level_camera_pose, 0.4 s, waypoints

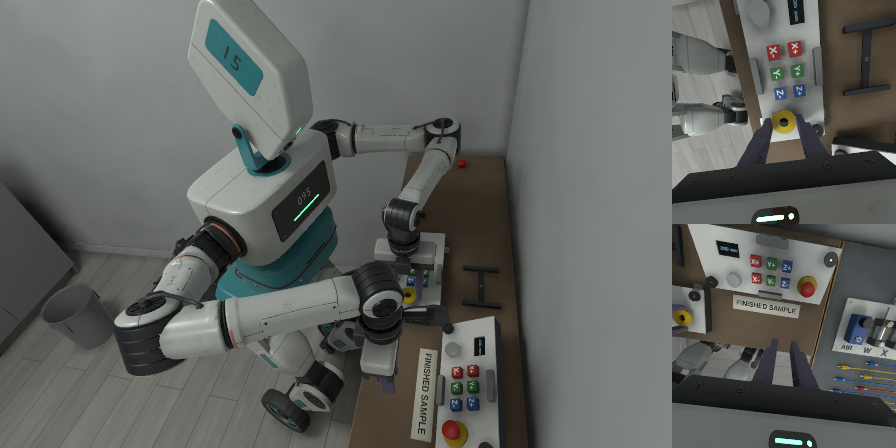R -14 699 346, 0 100 0, -24 0 -97, 23. L 49 808 613, 0 100 0, 97 0 -25, 44. Base. Camera 868, -11 67 74, 99 16 0
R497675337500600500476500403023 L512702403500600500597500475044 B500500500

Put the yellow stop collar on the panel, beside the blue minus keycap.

L512705403500600500597500475035
